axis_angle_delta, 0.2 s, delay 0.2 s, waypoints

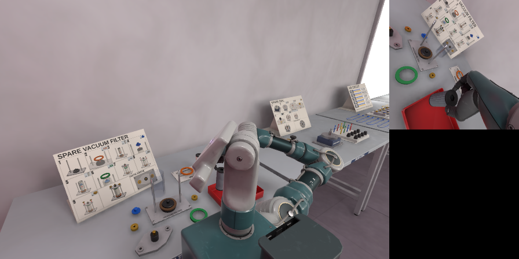R 381 -217 174, 8 -14 -99, 87 50 0, 23, tips 15 19 124, 15 69 125, 7 45 62, -10 42 56, -22 41 51. Base. Camera -204 253 657, 80 -47 -37, -51 -86 -2

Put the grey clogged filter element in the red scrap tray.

position: -0.8 -3.2 -5.5; rotation: -0.03 0.02 -1.00 1.7; gripper: 0.7; thumb: 0.1 1.5 -0.3; index: 0.2 -1.5 -0.4; middle: 0.0 -0.1 0.0; ring: 0.0 0.0 0.0; little: 0.1 -0.1 0.1
base: 0.0 0.0 0.0
